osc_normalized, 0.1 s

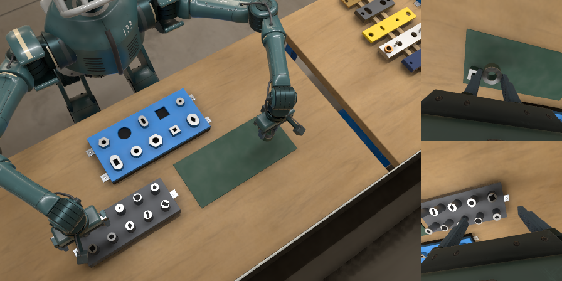R 556 -309 132, 0 0 -100, 1 -100 0, 110. L 545 306 86, 0 0 -100, 1 -100 0, 41. Base. Camera 882 -210 1253, -31 27 -91, 53 84 6

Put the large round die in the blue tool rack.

[0.000, 0.000, 0.000, 0.000, 0.000, 0.000, -1.00, -0.065, -0.099, -0.002, 0.000, 0.000, 0.000, 0.43, 0.000, 0.000, 0.000]
